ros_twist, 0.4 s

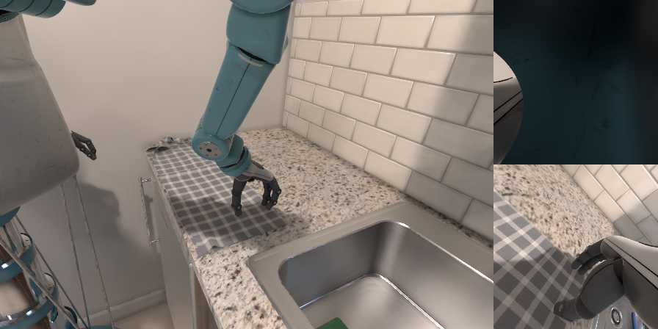R 243 -497 960, -1 1 -100, 75 -66 -1, 60, tips 15 9 124, 21 84 125, 4 84 125. L 251 46 963, 14 -11 -98, -76 63 -18, 96, tips 15 12 123, 21 -106 124, 4 -106 125. Camera -243 -619 1324, 85 25 -46, 30 -95 5

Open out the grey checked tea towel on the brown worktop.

right_twist: {linear: {x: -0.041, y: -0.045, z: -0.009}, angular: {x: -0.01, y: -0.01, z: -0.05}}
right_gripper: {position: 0.060}
right_thumb: {thumb_x: 0.000, thumb_y: 0.000, thumb_z: 0.000}
right_index: {index_x: 0.000, index_y: 0.000, index_z: 0.000}
right_middle: {middle_x: 0.000, middle_y: 0.000, middle_z: 0.000}
left_twist: {linear: {x: 0.000, y: 0.000, z: 0.000}, angular: {x: 0.00, y: 0.00, z: 0.00}}
left_gripper: {position: 0.096}
left_thumb: {thumb_x: 0.000, thumb_y: 0.000, thumb_z: 0.000}
left_index: {index_x: 0.000, index_y: 0.000, index_z: 0.000}
left_middle: {middle_x: 0.000, middle_y: 0.000, middle_z: 0.000}
